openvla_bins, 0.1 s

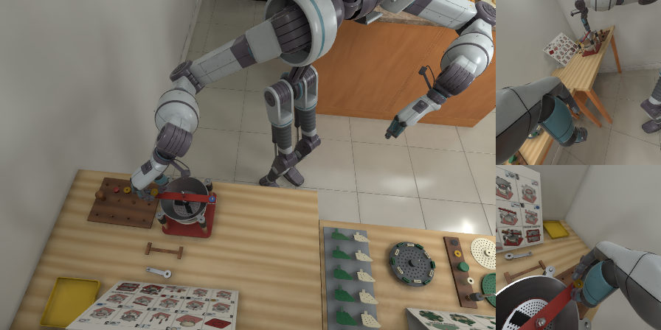R -320 93 1003, -4 50 86, -92 32 -23, 18, tips 21 37 153, 34 74 154, 9 78 154. L 559 -128 1118, -6 49 87, 78 -52 35, 23, tips 21 -28 153, 22 -88 154, 9 -54 93. Base. Camera 1113, 3 -50 -87

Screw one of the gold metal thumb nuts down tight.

128 128 128 129 108 93 39 128 128 128 128 129 128 128 129 128 128 128 128 128 128 128 50 128 128 128 128 128 128 128 128 128 128 128 128
